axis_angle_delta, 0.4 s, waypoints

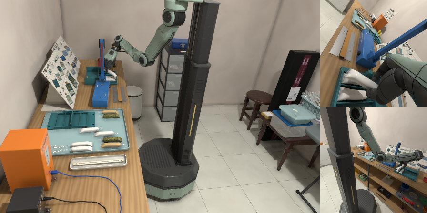R 487 -348 98, 26 -1 -97, 45 89 11, 7, tips 20 39 148, 21 76 150, 8 54 75, -13 51 67. Base. Camera 475 1508 836, -21 -84 -50, -98 18 9

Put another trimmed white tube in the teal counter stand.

position: 2.2 -4.0 -1.1; rotation: -0.18 0.27 0.94 13.5; gripper: 0.0; thumb: 0.2 1.9 -0.7; index: 0.3 -2.0 -0.6; middle: 0.0 -0.1 0.1; ring: 0.0 -0.1 0.1
base: 0.0 0.0 0.0
